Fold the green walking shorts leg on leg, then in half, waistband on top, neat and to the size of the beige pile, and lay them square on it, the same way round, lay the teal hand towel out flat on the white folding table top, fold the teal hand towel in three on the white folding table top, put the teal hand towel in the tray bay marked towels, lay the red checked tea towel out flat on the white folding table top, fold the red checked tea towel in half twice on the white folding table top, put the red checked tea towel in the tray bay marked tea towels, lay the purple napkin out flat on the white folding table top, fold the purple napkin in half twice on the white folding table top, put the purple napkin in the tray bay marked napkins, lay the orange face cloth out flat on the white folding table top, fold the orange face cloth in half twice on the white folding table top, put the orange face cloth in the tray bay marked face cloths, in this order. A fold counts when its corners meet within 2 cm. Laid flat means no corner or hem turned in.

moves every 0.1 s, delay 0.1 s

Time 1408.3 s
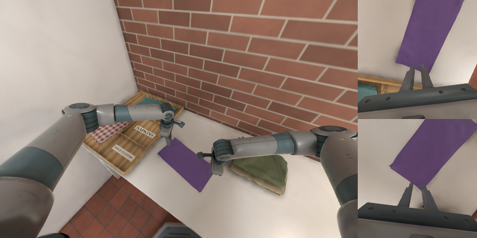C546 R542681327502599514518486597030e621590308 L481676368500600500479500402020e406585332 E502545

hold
hold
hold
hold
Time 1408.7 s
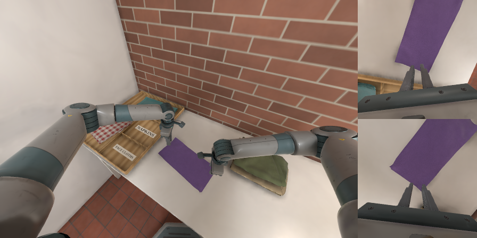C546 R544681327502599514518486597030e623590308 L482676368500600500479500402020e409585333 E502545

hold
hold
R499499499500499500500 L499499498500499500505
R501499500500496500500 L502499492500496500500
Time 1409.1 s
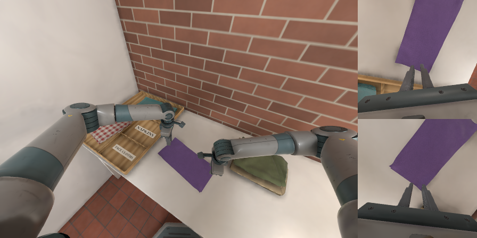C546 R543681327502599514518486597030e622590308 L482676368500600500479500402022e408585332 E502545

R502500502499491500505 L506499484500492500500
R504500503498486500500 L510499474501487500500
R504500504497481499500 L512499467501483500500
R505499503497479499500 L515500463501480500500
